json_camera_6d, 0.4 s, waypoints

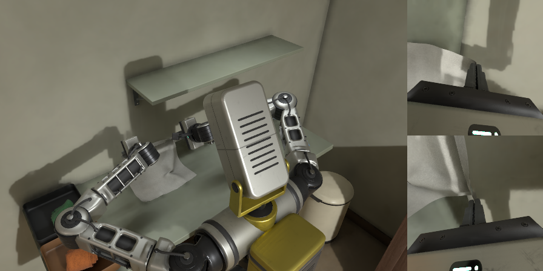R -94 -4 1309, -51 4 86, -33 -93 -15, 2. L -278 65 1184, -51 4 86, -33 -93 -16, 2. Base. Camera 917, 0 -80 -60
{"right": {"position": [-0.094, -0.004, 1.309], "rotation": [-0.793, 0.361, -0.490, -0.328, -0.932, -0.155], "gripper": 0.002}, "left": {"position": [-0.278, 0.065, 1.184], "rotation": [-0.791, 0.366, -0.490, -0.334, -0.930, -0.155], "gripper": 0.002}, "base": [0.000, 0.000, 0.000]}

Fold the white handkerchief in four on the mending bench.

{"right": {"position": [-0.114, -0.005, 1.341], "rotation": [-0.795, 0.359, -0.489, -0.340, -0.931, -0.132], "gripper": 0.005}, "left": {"position": [-0.299, 0.066, 1.218], "rotation": [-0.796, 0.366, -0.482, -0.345, -0.929, -0.135], "gripper": 0.000}, "base": [0.000, 0.000, 0.000]}
